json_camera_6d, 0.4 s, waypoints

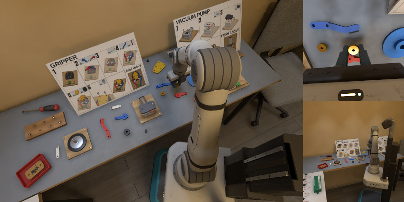R 138 -91 961, 3 47 88, 88 -43 20, 24. Base. Camera 1651, -3 -47 -88
{"arm": {"position": [0.138, -0.091, 0.961], "rotation": [-0.471, -0.774, 0.424, 0.882, -0.427, 0.200], "gripper": 0.024}, "base": [0.000, 0.000, 0.000]}

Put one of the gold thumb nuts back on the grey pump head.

{"arm": {"position": [0.129, -0.105, 0.916], "rotation": [-0.611, -0.691, 0.386, 0.791, -0.550, 0.269], "gripper": 0.015}, "base": [0.000, 0.000, 0.000]}
